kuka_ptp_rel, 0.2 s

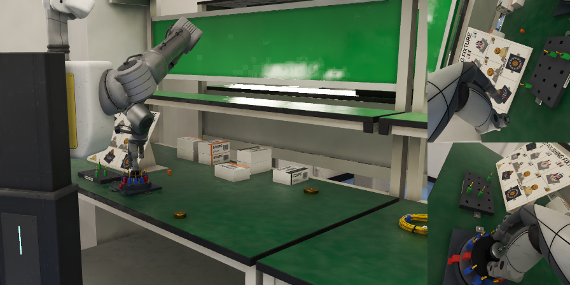R joints 113 32 -124 131 -152 48 -55, 448 -40 91, -2 1 -100, 85 52 -1, 40, tips 14 22 134, 26 79 135, 6 79 135, -11 44 71. L joints 63 90 -91 137 11 -39 47, 558 302 180, 44 26 -86, -64 76 -9, 10, tips 15 -32 134, 17 -70 135, 7 -47 80, -11 -44 71. Torso joints 674. Base. Camera -1227 -861 515, 94 28 -18, 28 -96 0

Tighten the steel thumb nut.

R: PTP_REL {A1 -1.78, A2 5.82, A3 -0.24, A4 -4.43, A5 -3.18, A6 -19.86, A7 -22.69}
R: GRIP(40.9)
L: PTP_REL {A1 -0.35, A2 0.16, A3 0.05, A4 -0.17, A5 -0.42, A6 0.39, A7 0.21}
L: GRIP(10.3)
SET_torso({t1 0.9})
